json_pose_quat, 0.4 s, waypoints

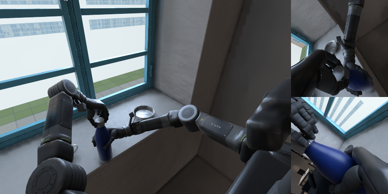R 589 73 138, -37 93 -2, 93 37 -1, 50, tips 14 6 125, 21 74 125, 5 68 125, -13 73 122, -28 95 107. L 598 48 251, 0 0 -100, -5 100 0, 29, tips 22 -26 124, 22 -72 126, 3 -67 125, -12 -64 122, -27 -66 109. Camera 63 248 726, 63 -56 -53, -65 -76 2
{"right": {"position": [0.589, 0.073, 0.138], "rotation": [0.581, -0.402, -0.590, -0.391], "gripper": 0.050, "thumb": [0.014, 0.006, 0.125], "index": [0.021, 0.074, 0.125], "middle": [0.005, 0.068, 0.125], "ring": [-0.013, 0.073, 0.122], "little": [-0.028, 0.095, 0.107]}, "left": {"position": [0.598, 0.048, 0.251], "rotation": [0.001, 0.023, -1.000, 0.002], "gripper": 0.029, "thumb": [0.022, -0.026, 0.124], "index": [0.022, -0.072, 0.126], "middle": [0.003, -0.067, 0.125], "ring": [-0.012, -0.064, 0.122], "little": [-0.027, -0.066, 0.109]}}

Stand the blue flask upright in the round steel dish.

{"right": {"position": [0.587, 0.073, 0.138], "rotation": [0.588, -0.395, -0.592, -0.384], "gripper": 0.035, "thumb": [0.013, 0.031, 0.124], "index": [0.021, 0.060, 0.123], "middle": [0.005, 0.064, 0.124], "ring": [-0.012, 0.066, 0.120], "little": [-0.028, 0.092, 0.108]}, "left": {"rotation": [0.001, 0.016, -1.000, 0.001], "gripper": 0.015, "thumb": [0.018, -0.032, 0.122], "index": [0.022, -0.068, 0.125], "middle": [0.003, -0.065, 0.124]}}
